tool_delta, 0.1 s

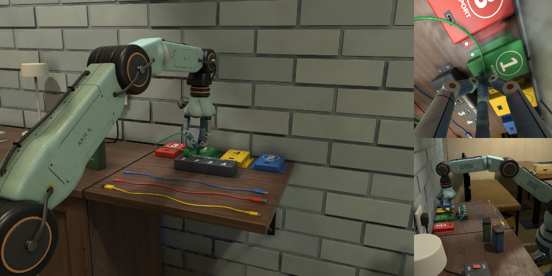R -20 307 1058, -1 100 -2, 97 1 23, 0, tips 0 -7 146, 5 2 146, -7 3 146. Base. Camera 1159, 0 26 97, 100 -1 0

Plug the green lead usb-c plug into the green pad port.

R500500500500500500501t500508496i490495494m512494493 B500500500
